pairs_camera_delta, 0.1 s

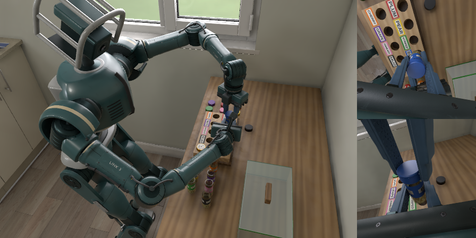R 207 13 1186, 27 -37 89, 96 15 -23, 29. L 206 -21 1153, 4 73 69, 69 47 -54, 36. Base. Camera 1752, -5 -74 -67

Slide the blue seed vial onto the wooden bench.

R: position x=+0 y=+0 z=+0 grip=-29 | L: position x=+4 y=-13 z=-9 rotation rx=+0.0 ry=-0.1 rz=+0.1 grip=-10 | base forward=+0 left=+0 turn_left=+0.0
